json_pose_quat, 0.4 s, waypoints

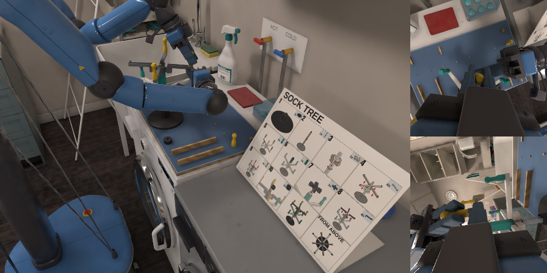R 573 -114 1075, 8 100 0, 0 0 -100, 0. L 580 -119 1119, 42 -23 -88, -50 -87 -1, 18. Base. Camera 171 -1037 1570, 35 70 -62, 90 -45 0
{"right": {"position": [0.573, -0.114, 1.075], "rotation": [0.706, -0.707, 0.030, -0.027], "gripper": 0.000}, "left": {"position": [0.580, -0.119, 1.119], "rotation": [0.057, 0.936, -0.252, 0.239], "gripper": 0.018}, "base": [0.000, 0.000, 0.000]}

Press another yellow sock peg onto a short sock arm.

{"right": {"position": [0.573, -0.115, 1.076], "rotation": [0.708, -0.705, 0.028, -0.028]}, "left": {"position": [0.578, -0.118, 1.117], "rotation": [0.056, 0.937, -0.253, 0.234], "gripper": 0.000}}
